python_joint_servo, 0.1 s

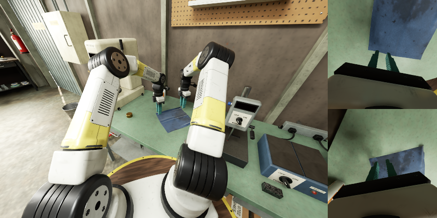R joints 29 44 17 79 -24 58 -102, 664 -367 62, 0 0 -100, -99 -14 0, 25. L joints -20 53 18 75 -26 60 -35, 630 -159 62, 0 0 -100, -99 -14 0, 26. Camera -49 -24 569, 79 -20 -57, -25 -97 0
right.servo_j([0.503, 0.762, 0.295, 1.377, -0.423, 1.012, -1.782])
right.gripper.move(0.025)
left.servo_j([-0.355, 0.930, 0.312, 1.317, -0.451, 1.047, -0.619])
left.gripper.move(0.026)

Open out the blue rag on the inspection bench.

right.servo_j([0.561, 0.655, 0.301, 1.559, -0.418, 0.934, -1.799])
left.servo_j([-0.387, 0.847, 0.312, 1.478, -0.445, 0.981, -0.541])
